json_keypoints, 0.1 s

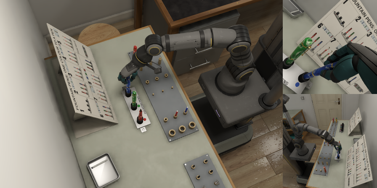R 562 -92 1000, 1 -1 -100, 100 0 1, 11, tips 13 27 104, 17 50 105, 3 50 105. Base. Camera 776 476 2148, -19 -39 -90, -92 38 3
{"arm": {"points": [561.0, -91.1, 1120.0, 546.2, -92.1, 999.9, 577.0, -92.0, 1000.1], "thumb": [13.0, 26.6, 104.2], "index": [17.4, 49.7, 104.9], "middle": [3.1, 50.3, 105.4]}, "base": [0.0, 0.0, 0.000]}

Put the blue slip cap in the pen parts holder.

{"arm": {"points": [560.8, -91.1, 1132.2, 551.4, -92.1, 1012.2, 571.4, -92.1, 1012.3], "thumb": [13.8, 37.9, 100.9], "index": [16.9, 43.4, 102.8], "middle": [3.2, 45.4, 103.5]}}
